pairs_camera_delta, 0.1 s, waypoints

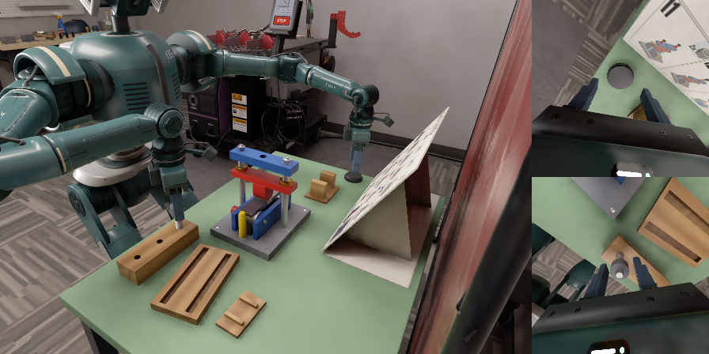R -200 72 748, -1 87 49, 38 46 -80, 44. L 278 -46 1038, -1 88 48, -14 48 -87, 75. Base. Camera 522, 1 -87 -49

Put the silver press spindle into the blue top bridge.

R: position x=+0 y=+1 z=+0 rotation rx=+0.0 ry=+0.4 rz=+0.2 grip=+10 | L: position x=+2 y=+3 z=+3 rotation rx=+0.0 ry=+0.2 rz=+0.1 | base forward=+1 left=+0 turn_left=+0.0
